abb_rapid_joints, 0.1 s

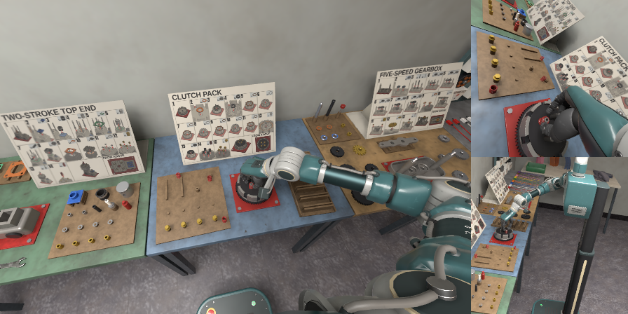R joints 39 59 -68 112 49 -42 12, 464 -138 897, 2 -2 -100, 72 69 0, 10, tips 15 29 125, 15 63 126, 7 44 68, -10 41 61, -21 40 55. Torso joints 813. Base. Head -11 53. Camera 126 -19 1526, 59 -11 -80, -19 -98 0
MoveAbsJ [39.3,59.0,-68.5,112.1,49.1,-41.7,12.0], vmax, fine, tool0;
g_MoveTo 9.8;
Set_thumb [14.9,28.5,124.7];
Set_index [15.1,63.1,125.7];
Set_middle [6.6,43.6,67.5];
Set_ring [-10.3,41.2,60.6];
Set_little [-21.3,40.0,54.8];
Set_torso [812.9];
Set_base [0.0,0.0,0.0];
Set_head [-11.0,53.0];

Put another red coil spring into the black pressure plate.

MoveAbsJ [35.6,56.5,-66.5,118.8,37.7,-48.5,24.9], vmax, fine, tool0;
g_MoveTo 14.4;
Set_thumb [14.8,26.8,124.7];
Set_index [14.6,67.4,125.7];
Set_middle [6.6,44.6,71.2];
Set_ring [-10.3,41.2,62.6];
Set_little [-21.3,40.0,56.7];
Set_base [0.1,0.0,0.0];
